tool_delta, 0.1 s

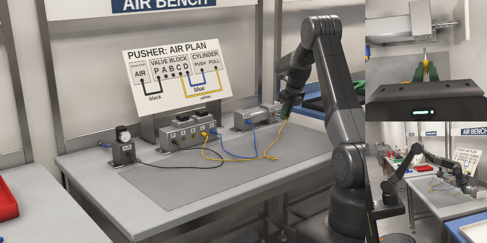R 407 532 1690, -19 94 28, 84 0 55, 13. Base. Camera 583, -1 30 95, 100 5 0

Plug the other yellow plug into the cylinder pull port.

R506499503500500500487 B500500500
